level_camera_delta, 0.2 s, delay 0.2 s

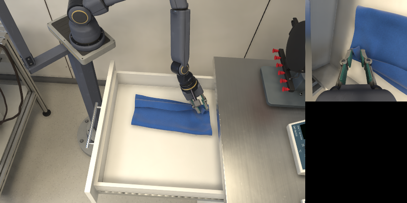R 219 925 590, 47 86 -18, -87 41 -28, 23. Camera 1725, 2 83 55, 100 -2 0

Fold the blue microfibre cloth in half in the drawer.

R477472504499492504497
